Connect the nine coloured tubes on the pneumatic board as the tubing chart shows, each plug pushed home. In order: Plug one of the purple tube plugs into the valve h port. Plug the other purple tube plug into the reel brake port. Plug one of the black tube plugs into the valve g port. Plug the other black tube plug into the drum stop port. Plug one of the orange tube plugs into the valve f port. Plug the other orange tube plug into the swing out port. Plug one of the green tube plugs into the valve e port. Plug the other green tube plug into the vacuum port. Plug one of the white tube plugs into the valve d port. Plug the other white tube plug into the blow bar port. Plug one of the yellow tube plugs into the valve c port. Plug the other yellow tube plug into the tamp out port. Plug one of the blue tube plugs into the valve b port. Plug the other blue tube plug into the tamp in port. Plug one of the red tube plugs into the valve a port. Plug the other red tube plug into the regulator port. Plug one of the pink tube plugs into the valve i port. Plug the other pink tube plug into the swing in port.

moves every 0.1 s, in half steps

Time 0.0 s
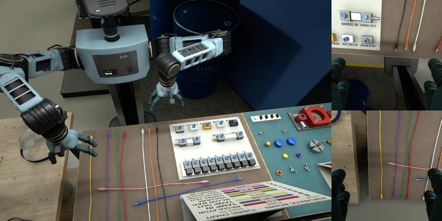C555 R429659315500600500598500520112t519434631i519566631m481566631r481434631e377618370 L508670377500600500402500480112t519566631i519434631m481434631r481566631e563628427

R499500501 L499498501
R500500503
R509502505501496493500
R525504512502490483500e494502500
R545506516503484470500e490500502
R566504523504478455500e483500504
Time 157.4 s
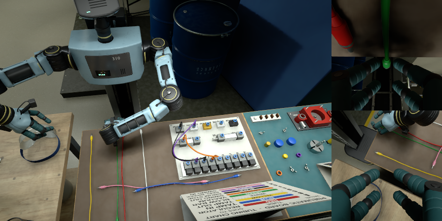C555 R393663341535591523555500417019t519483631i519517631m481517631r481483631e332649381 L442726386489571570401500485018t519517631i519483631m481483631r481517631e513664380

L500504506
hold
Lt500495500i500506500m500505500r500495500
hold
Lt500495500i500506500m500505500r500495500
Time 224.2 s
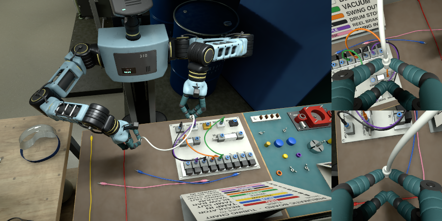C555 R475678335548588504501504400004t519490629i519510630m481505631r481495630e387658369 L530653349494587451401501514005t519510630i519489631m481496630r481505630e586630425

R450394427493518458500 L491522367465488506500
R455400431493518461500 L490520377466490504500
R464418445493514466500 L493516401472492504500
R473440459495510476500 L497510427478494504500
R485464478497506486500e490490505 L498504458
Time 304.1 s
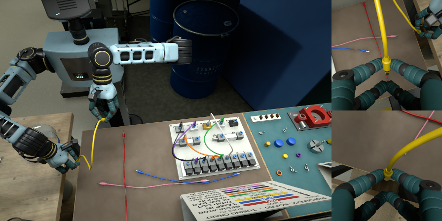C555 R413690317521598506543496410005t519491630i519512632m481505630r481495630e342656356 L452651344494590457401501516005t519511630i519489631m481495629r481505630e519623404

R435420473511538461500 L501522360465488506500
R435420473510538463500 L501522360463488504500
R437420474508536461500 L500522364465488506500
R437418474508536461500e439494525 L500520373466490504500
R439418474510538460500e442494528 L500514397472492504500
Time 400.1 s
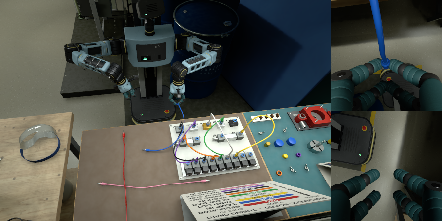C555 R457727436526596512535503406019t519483631i519517631m481517632r481483631e379682472 L524724424500599489400500500005t518509630i519488631m481495630r481505630e578685482

L503412464497518500500
L505418456496518499500
L503424449496518499500
L505432442496518499500t500479488i500535476
L506440440494516500500
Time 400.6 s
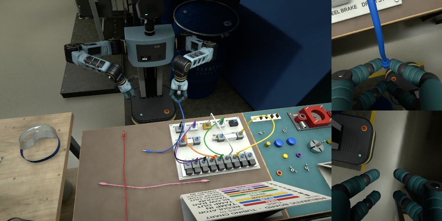C555 R457727436526596512535503406019t519483631i519517631m481517632r481483631e379682472 L525708414498599488401500513005t518509630i519488630m481495630r481505630e568679479

L505454447494514500500
L505466462
L503480479497506500500
hold
L501496499
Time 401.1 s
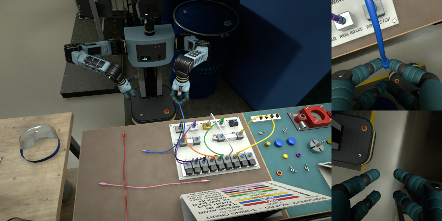C555 R457727436526596512535503406019t519483631i519517631m481517632r481483631e379682472 L525701407497599487402499519005t518509630i519488630m481495630r481505630e559676477

hold
L501500501499500499500
hold
R501496501 L501496501
R501488501e501490499 L500488503e497488500
R501476501e501478499 L500476503e497476500
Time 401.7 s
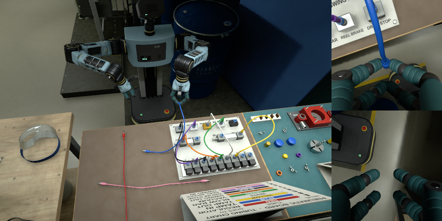C555 R457727436526596512535503406019t519483631i519517631m481517632r481483631e379682472 L525701406497599487402500519005t518509630i519488630m481495630r481505630e559676477

R500462503e501464499 L500464503e500462500
R500450503e501452499 L502450504e497452500
R500438503e501444499 L502438504e493444499
R501430501e504440498 L503430503e489438500
R501432501e504442498 L501432501e490440499
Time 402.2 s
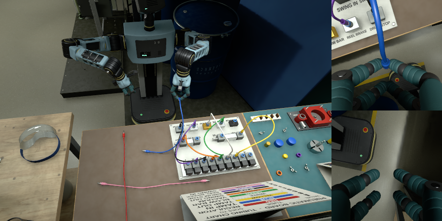C555 R456717436526596512535503406019t519483631i519517631m481517632r481483631e379672472 L525691406497599487402500519005t518509630i519488630m481495630r481505630e558666477

R501438501e503442497 L501438501e493442499
R501442501e501442499 L500442503e497444497
R501442501e501442499 L500442503e499444499
R500440503e501442499 L500442503e499444499
R500440503e501442499 L502440504e499442499
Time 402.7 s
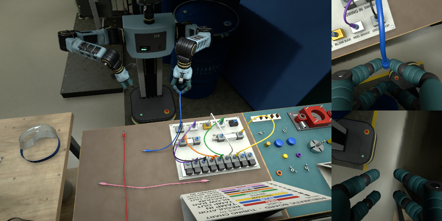C555 R457705436526596512535503406019t519483631i519517631m481517632r481483631e379661472 L525678406497599487402500519005t518509630i519488630m481495630r481505630e558654477

R500440503e501442499 L502442504e499442499
R500442503e501442499 L502442504t500480489e499442499
R501442501e501442499 L501442501e499444499
R501440501e501440499 L501440501e497442497
R501438501e503438497 L501438501e496440499
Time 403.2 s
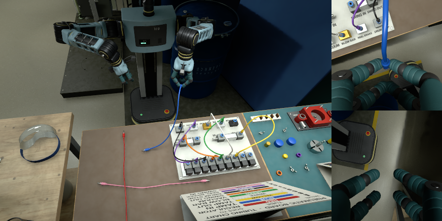C555 R456693436526596512535503406019t519483631i519517631m481517632r481483631e379649472 L525667406497599486402500519005t518509630i519488630m481495630r481505630e558642477

R500436503e501438499 L502436504e496440499
R502440504e501440499 L502440504e497442500
R502442504e501442499 L502442504e497444500
R503448503e503446497 L502448504e499448499
R501456501e500450497 L500456503e504452498
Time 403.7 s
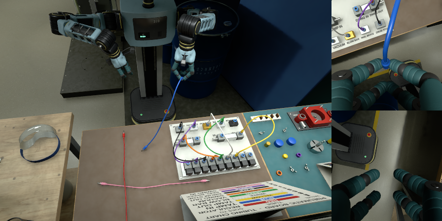C555 R457681436526596512535503406019t519483631i519517631m481517632r481483631e379637472 L525655406497599487402500519005t518509630i519488630m481495630r481505630e558630477

R501468501e500462497 L500470503e504464498
R500482503
L502492504
hold
hold
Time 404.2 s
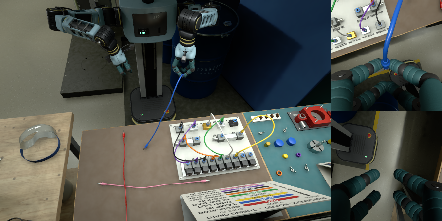C555 R456678436526596512535503406019t519483631i519517631m481517632r481483631e379632472 L525651406497599487402500519005t518509630i519488630m481495630r481505630e559626477

hold
hold
hold
hold
hold
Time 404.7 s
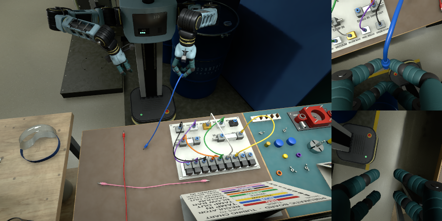C555 R456677436526596512535503406019t519483631i519517631m481517632r481483631e379632472 L525651406497599487402500519005t518509630i519488630m481495630r481505630e559626477

Li499536475
hold
hold
hold
L503500506 B501500500
L503500508 B502499500
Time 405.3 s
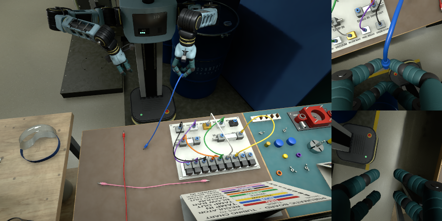C555 R456677436526596512535502406019t519483631i519517631m481517632r481483631e379632472 L525651406498599486402500519005t518509630i519488630m481495630r481505630e559626477

L502500510 B503499500
L503498511 B504499500
L503498514 B505499500
L504498517 B506498500
L504500520 B506498500
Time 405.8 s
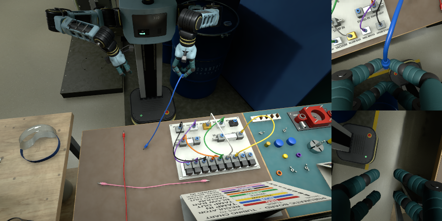C555 R456677433526596512535503406019t519483631i519517631m481517632r481483631e379632469 L525651406497599486402500519005t518509630i519488630m481495630r481505630e561626476

L502498521 B507497500
L505498524 B508497500
L504498525 B509497500
L505500527 B509497500
L507500528 B510497500
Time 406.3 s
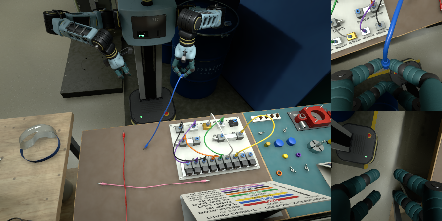C555 R455677429526596512535503406019t519483631i519517631m481517632r481483631e378632465 L525651406498599486402500519005t518509630i519488630m481495630r481505630e565626473

L507498531 B511497500
L506498532 B511496500
L507500534 B512496500
L504498537 B513496500
L506498538 B513496500
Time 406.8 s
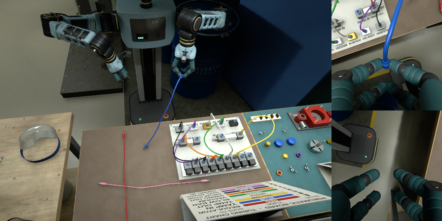C555 R454677422526596512535503406019t519483631i519517631m481517632r481483631e377632459 L525651405498599486402500519005t518509630i519488630m481495630r481505630e570626469

L507500539 B513495500
L507498542 B514495500
L507498542 B515495500
L506498541 B515495500
L507500542 B516495500
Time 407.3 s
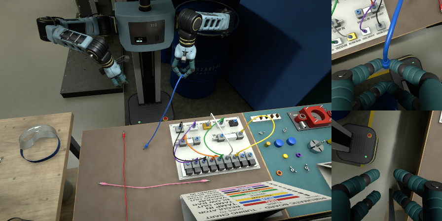C555 R453677414526596512535503406019t519483631i519517631m481517632r481483631e376632451 L525651405498599486402500519005t518509630i519488630m481495630r481505630e574626465

L508500545 B516495500
L508498545 B516495500
L509498546t501480490i499536474 B516495500
L508498548 B517495500
L508500548 B517494500
